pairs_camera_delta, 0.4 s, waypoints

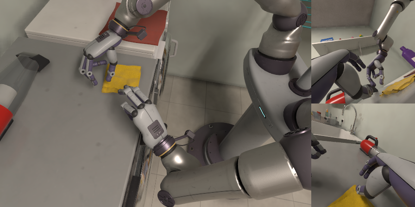R -175 -80 672, -10 80 58, -86 22 -46, 29, tips 17 29 137, 25 75 138, 6 75 137, -11 30 88. L -76 -9 601, -65 -43 62, 19 70 69, 60, tips 16 -13 137, 26 -90 138, 5 -90 138, -11 -31 88. Camera 574, 5 -56 -83

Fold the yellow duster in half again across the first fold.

R: position x=+3 y=-12 z=-1 rotation rx=+0.0 ry=+0.1 rz=-0.1 grip=+1 thumb thumb_x=+0 thumb_y=+0 thumb_z=+0 index index_x=+0 index_y=+0 index_z=+0 middle middle_x=+0 middle_y=+0 middle_z=+0 ring ring_x=+0 ring_y=+0 ring_z=+0 | L: position x=+0 y=+0 z=+0 grip=-1 thumb thumb_x=+0 thumb_y=-1 thumb_z=+0 index index_x=+0 index_y=+0 index_z=+0 middle middle_x=+0 middle_y=+0 middle_z=+1 ring ring_x=+0 ring_y=+0 ring_z=+0
